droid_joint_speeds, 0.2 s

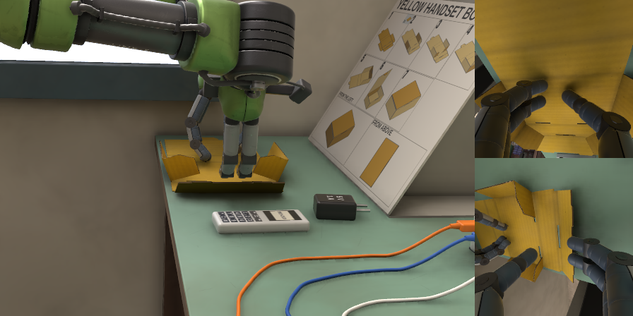R joints -11 -2 84 70 -75 86, 431 18 59, 1 48 -88, -2 -88 -48, 37, tips 0 -29 146, 12 25 146, -12 25 146. L joints 6 -8 93 29 -58 156, 432 177 21, -15 -26 -96, 96 -26 -8, 18, tips 0 19 146, 12 -16 147, -12 -17 147. Torso joints 743. Base. Camera 281 -893 293, 16 95 -25, 99 -16 4

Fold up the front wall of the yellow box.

[-0.05, 0.09, -0.40, 0.09, 0.15, -0.29, 0.69, 0.000, 0.000, 0.000, 0.000, 0.006, -0.001, 0.000, 0.006, -0.001, 0.00, 0.00, 0.00, 0.00, 0.00, 0.00, 0.76, 0.000, 0.000, 0.000, 0.000, -0.005, 0.000, 0.000, 0.000, 0.000, 0.000, 0.000, 0.000, 0.00]
